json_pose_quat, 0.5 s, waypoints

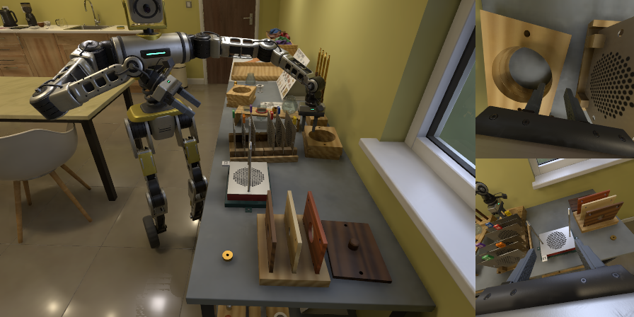R 478 15 327, 44 66 -61, 83 -55 0, 75. L 428 577 99, 0 0 -100, -57 -82 0, 38. Base. Camera 1241 -235 653, -74 40 -55, 47 88 0
{"right": {"position": [0.478, 0.015, 0.327], "rotation": [0.211, -0.789, -0.424, -0.391], "gripper": 0.075}, "left": {"position": [0.428, 0.577, 0.099], "rotation": [0.000, -0.954, 0.298, 0.001], "gripper": 0.038}, "base": [0.000, 0.000, 0.000]}

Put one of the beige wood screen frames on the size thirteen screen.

{"left": {"position": [0.427, 0.577, 0.063], "rotation": [0.001, -0.954, 0.299, 0.001]}}
